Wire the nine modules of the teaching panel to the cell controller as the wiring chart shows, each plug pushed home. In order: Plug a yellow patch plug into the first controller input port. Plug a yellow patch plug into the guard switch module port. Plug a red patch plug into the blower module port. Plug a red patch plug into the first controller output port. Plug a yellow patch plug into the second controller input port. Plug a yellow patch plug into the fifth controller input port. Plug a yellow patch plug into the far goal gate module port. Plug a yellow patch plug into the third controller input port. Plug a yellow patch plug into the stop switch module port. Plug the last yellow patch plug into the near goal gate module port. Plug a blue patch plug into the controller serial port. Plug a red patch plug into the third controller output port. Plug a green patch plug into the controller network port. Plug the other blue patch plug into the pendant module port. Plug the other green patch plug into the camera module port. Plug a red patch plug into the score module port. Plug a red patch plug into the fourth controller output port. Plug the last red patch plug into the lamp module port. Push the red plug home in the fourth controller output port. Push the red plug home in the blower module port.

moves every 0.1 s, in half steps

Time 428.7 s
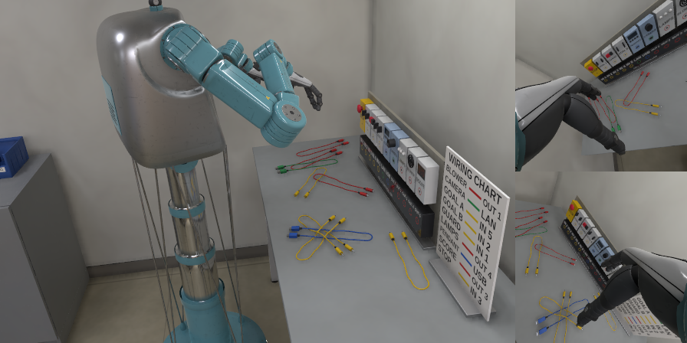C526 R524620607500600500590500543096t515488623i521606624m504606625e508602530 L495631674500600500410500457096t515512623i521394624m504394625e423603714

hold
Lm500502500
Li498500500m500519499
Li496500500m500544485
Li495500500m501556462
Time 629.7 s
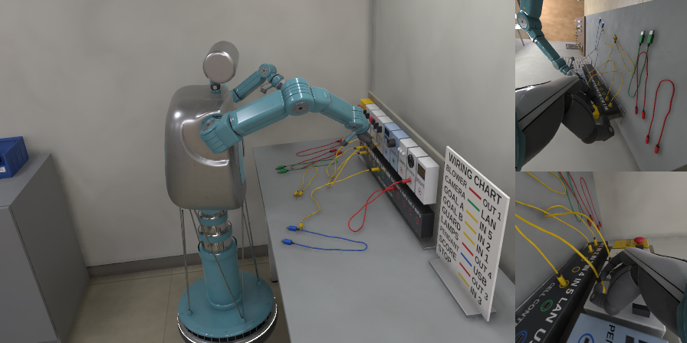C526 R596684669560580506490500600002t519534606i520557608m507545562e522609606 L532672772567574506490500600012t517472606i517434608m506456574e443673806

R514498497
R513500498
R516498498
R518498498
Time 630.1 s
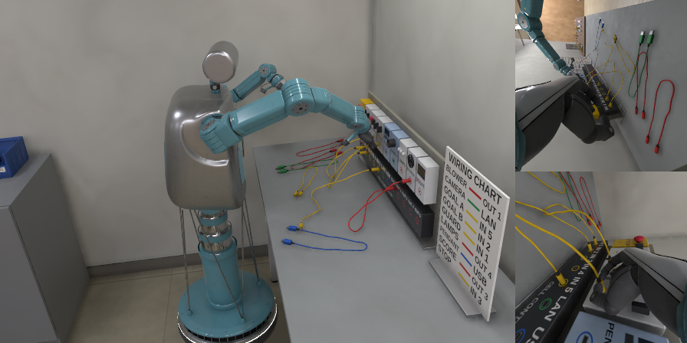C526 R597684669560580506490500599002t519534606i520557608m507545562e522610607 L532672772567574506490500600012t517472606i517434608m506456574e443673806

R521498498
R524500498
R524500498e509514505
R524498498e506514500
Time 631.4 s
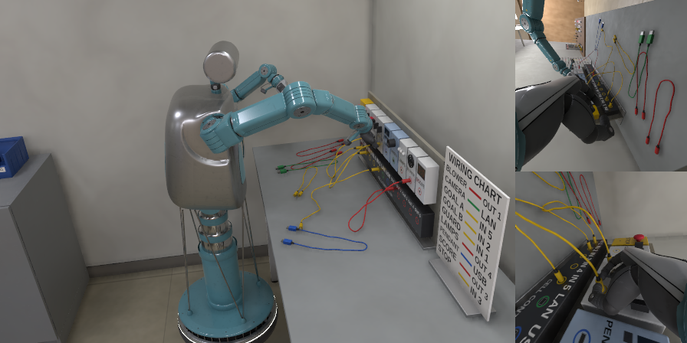C526 R599683669562578507489500599004t520533606i520559608m507545562e523611604 L532672771567574505492500600012t517472606i517434608m506456574e443673806

R442466494501500487500t500495500i500505500m500500501e468456456 L492510459500524503500
R429456490t499495501i499507500m500499505 L494514448501530501500
R429456471t498498500i498505500m500499506 L496518441500534500500
R438464449m500500506 L496520438499536499500
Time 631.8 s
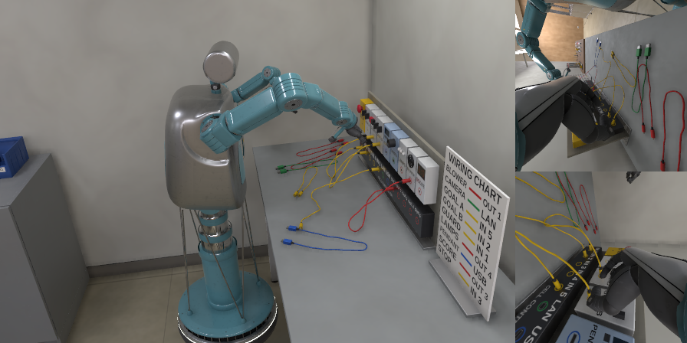C526 R585675666567574507490500599012t520528607i519565608m507544566e515601595 L531675760566575492513500599012t517472606i517434608m506456574e446671806

R462478433t498500500m500500506e459484433 L494516442499532499500
R483492425t499500500i499500500m499500505e469510429 L494514448500528500500
R492500418t499500500m499499505e470524424 L496516449500530500500
R487500410e460530415 L496518444500532500500
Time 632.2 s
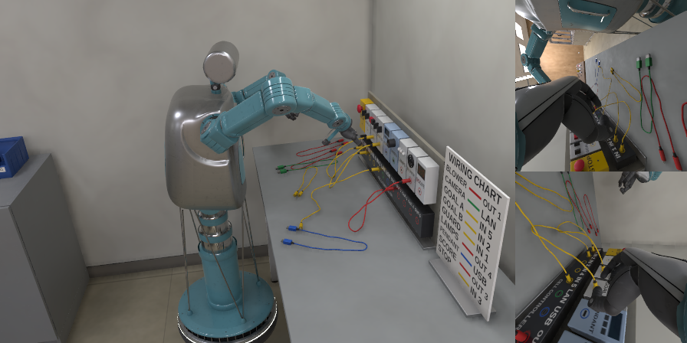C526 R579672651567574507489500599012t518528607i518566608m506544573e506601580 L529679747563574477535500594012t517472606i517434608m506456574e453672806

R474500406e448538406 L496518438500534500500
R462502403e438548405 L494518434500536500500
R455502408e427556408 L494520434499538501500
R448500412499502501500e419566414 L494520436499536501500
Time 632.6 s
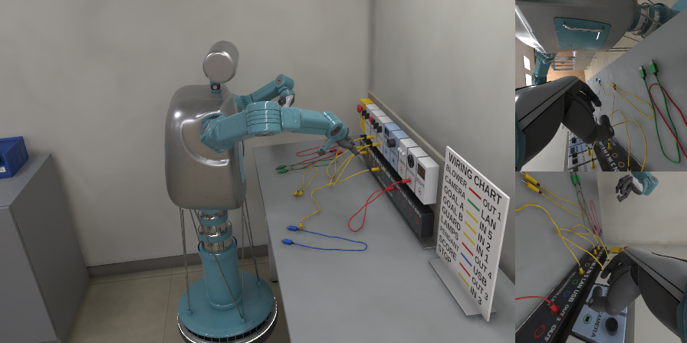C526 R571672631567574507490500599011t517528607i517566608m506543574e493611560 L528683733554574461559500581012t517472606i517434608m506456574e464677800

R444500414e413584420 L494518436500536500500
R441498417e409600430 L494518436500536500500
R440500418e411610446 L494520434500536500500
R440502421 L496520435500536500500
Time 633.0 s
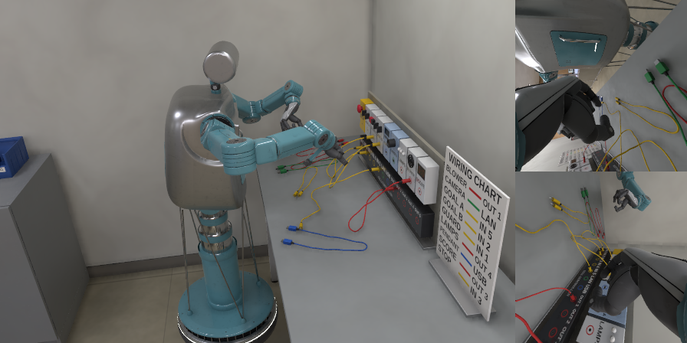C526 R559672613566574507491500600011t517528607i517566608m506543574e474632545 L526687719541574447578500562012t517472606i517434608m506456574e476683792

R444500428e422598478 L496518435500536500500
R453500442e438566490 L494518436500536500500
R465502458e458536498 L494520436500536500500
R483500481 L496520435500536500500
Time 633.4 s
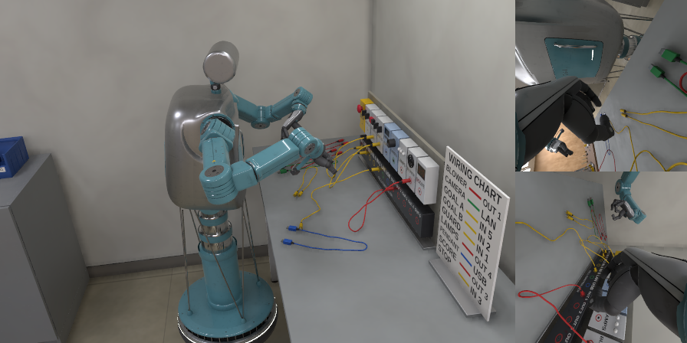C526 R549672600566575506491500600011t517528607i517566608m506543574e460648542 L524691704526574438592500539012t517472606i517434608m506456574e488686780

R496500496500500500500 L496518435500536500500
L494518436500536500500
L493520435500536500500e544488445
L494520434501536499500e545480449
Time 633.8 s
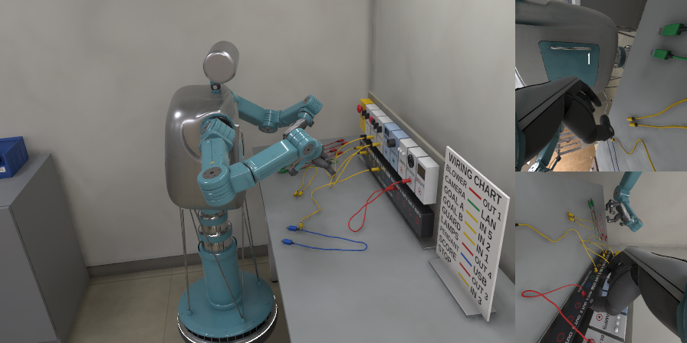C526 R548672599566575506491500600011t517528607i517566608m506543574e459648542 L522696690507574433599501512012t517472606i517434608m506456574e498685767

L496518435500534497500e545472447
L494518436499534499500e542474441
L494518436500536500500e541468437
R500500500 L493520435500536500500e542462432
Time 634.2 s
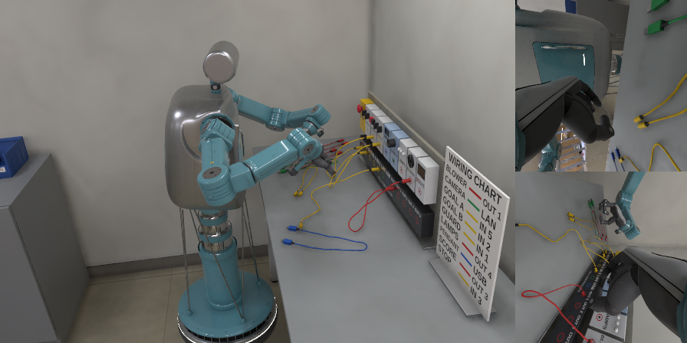C526 R548672599566575506491500600011t517528607i517566608m506543574e459648542 L520700676490574434599500485012t517472606i517434608m506456574e507679754

L494526436500534500500e535458431
L496544444500532500500e527466429
L496558455500526497500e513486435
L498558473500514497500e499506455
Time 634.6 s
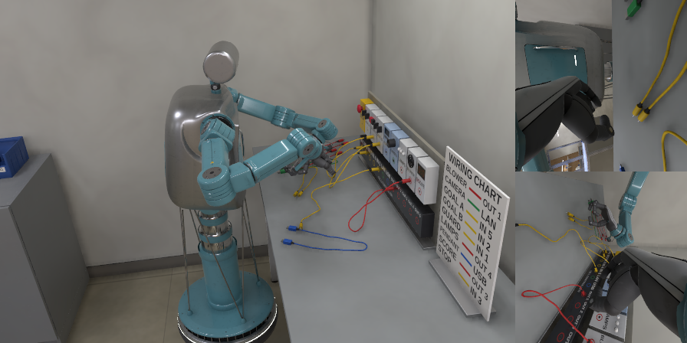C526 R548672599566575506491500600011t517528607i517566608m506543574e459648542 L518709664474574438592500462012t517472606i517434608m506456574e513673738

L500546489500504500500e494512478
L500526497
hold
hold
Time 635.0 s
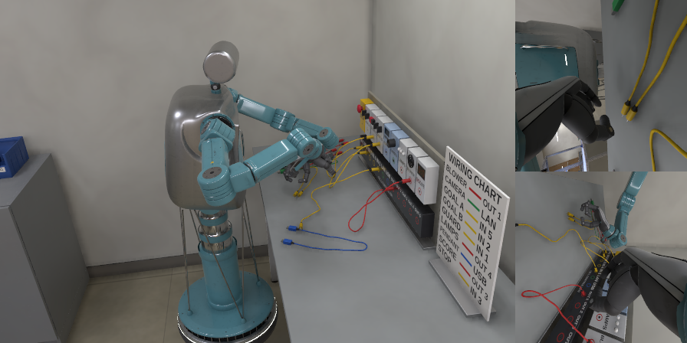C526 R548672599566575506491500600011t517528607i517566608m506543574e459648542 L518715663473574439592500460012t517472606i517434608m506456574e512675735

hold
hold
L503512500t500497500i500504500
L506526500t500496500i500505500
L503530500501502499500
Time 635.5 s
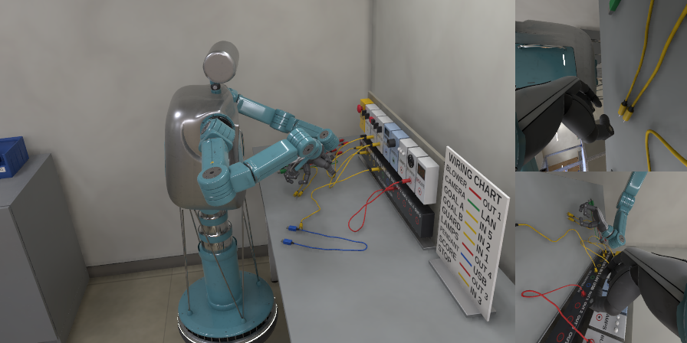C526 R548672599566575506491500600011t517528607i517566608m506543574e459648542 L519718663473574438592500460009t517470606i518437608m506456574e511675735

L500528500t500497500i500504500
L500526500i500503500
L500524500t500498500e501500499
L500520500e503494500
